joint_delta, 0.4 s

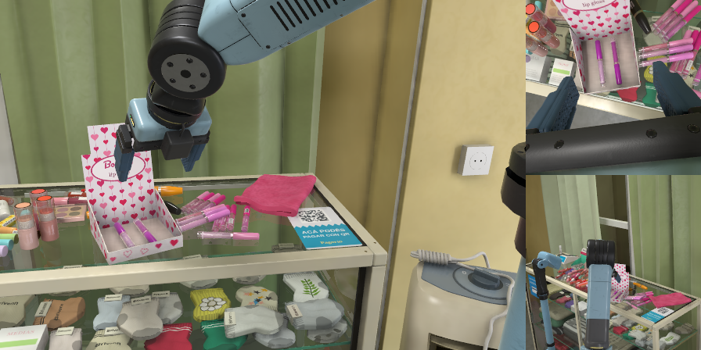R joints -68 17 29 103 -49 35 -118, 199 714 1130, 26 59 -77, 91 -41 0, 88. Camera -214 253 1324, 79 52 -33, 56 -83 3

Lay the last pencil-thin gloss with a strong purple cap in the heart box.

R501499502500503501497506
